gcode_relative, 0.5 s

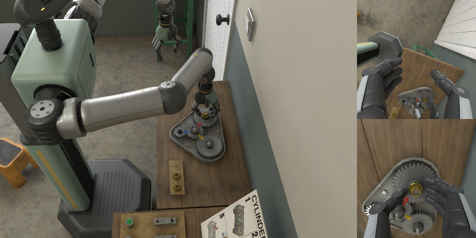R 565 82 57, 7 1 -100, 100 6 7, 39, tips 0 -28 145, 23 25 147, 0 28 146, -23 25 147. L 400 339 193, 0 0 -100, 95 31 0, 60, tips 0 40 145, 23 -38 147, 0 -38 147, -23 -38 147. Base. Camera 432 -778 1093, 1 62 -78, 100 -2 -1

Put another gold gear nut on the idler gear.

T1 G91 G1 X0.0 Y0.0 Z4.9 A-0.1 B0.1 C4.2 S36.2
T2 G91 G1 X0.0 Y0.0 Z0.0 A0.0 B0.0 C0.0 S58.8
